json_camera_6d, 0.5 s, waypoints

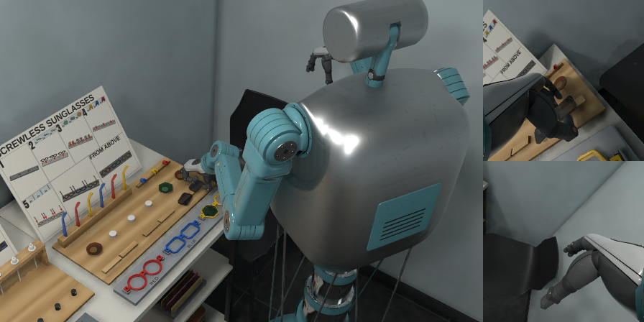R 250 -268 1808, -6 76 65, -45 -60 66, 96, tips 15 -12 123, 21 106 124, 4 106 125. L -144 81 1808, -6 76 65, 86 38 -36, 25, tips 17 -19 106, 16 -74 107, 6 -43 74. Base. Camera 1264, 7 -76 -65
{"right": {"position": [0.250, -0.268, 1.808], "rotation": [-0.892, 0.248, -0.378, -0.448, -0.604, 0.660], "gripper": 0.096, "thumb": [0.015, -0.012, 0.123], "index": [0.021, 0.106, 0.124], "middle": [0.004, 0.106, 0.125]}, "left": {"position": [-0.144, 0.081, 1.808], "rotation": [0.514, -0.532, 0.672, 0.855, 0.376, -0.356], "gripper": 0.025, "thumb": [0.017, -0.019, 0.106], "index": [0.016, -0.074, 0.107], "middle": [0.006, -0.043, 0.074]}, "base": [0.000, 0.000, 0.000]}

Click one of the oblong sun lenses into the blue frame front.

{"right": {"position": [0.250, -0.268, 1.808], "rotation": [-0.892, 0.248, -0.378, -0.448, -0.604, 0.659], "gripper": 0.096, "thumb": [0.015, -0.012, 0.123], "index": [0.021, 0.106, 0.124], "middle": [0.004, 0.106, 0.125]}, "left": {"position": [-0.145, 0.085, 1.811], "rotation": [0.515, -0.533, 0.671, 0.855, 0.377, -0.356], "gripper": 0.019, "thumb": [0.017, -0.023, 0.106], "index": [0.016, -0.069, 0.107], "middle": [0.006, -0.044, 0.074]}, "base": [0.000, 0.000, 0.000]}
